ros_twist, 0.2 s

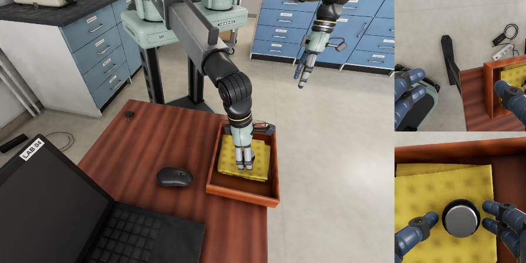R 759 -215 54, 22 21 -95, 69 -72 0, 53, tips 0 -35 145, 12 34 147, -12 34 146. L 666 80 182, 14 -20 -97, 56 -79 24, 84, tips 0 51 145, 12 -50 147, -12 -50 147. Camera 967 -532 532, -58 37 -73, 52 85 1

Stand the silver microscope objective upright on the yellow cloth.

right_twist: {linear: {x: -0.002, y: -0.002, z: 0.035}, angular: {x: 0.00, y: 0.00, z: 0.00}}
right_gripper: {position: 0.055}
right_thumb: {thumb_x: 0.000, thumb_y: -0.007, thumb_z: 0.000}
right_index: {index_x: 0.000, index_y: 0.005, index_z: 0.000}
right_middle: {middle_x: 0.000, middle_y: 0.007, middle_z: 0.000}
left_twist: {linear: {x: 0.000, y: 0.000, z: 0.000}, angular: {x: 0.00, y: 0.00, z: 0.00}}
left_gripper: {position: 0.084}
left_thumb: {thumb_x: 0.000, thumb_y: 0.000, thumb_z: 0.000}
left_index: {index_x: 0.000, index_y: 0.000, index_z: 0.000}
left_middle: {middle_x: 0.000, middle_y: 0.000, middle_z: 0.000}
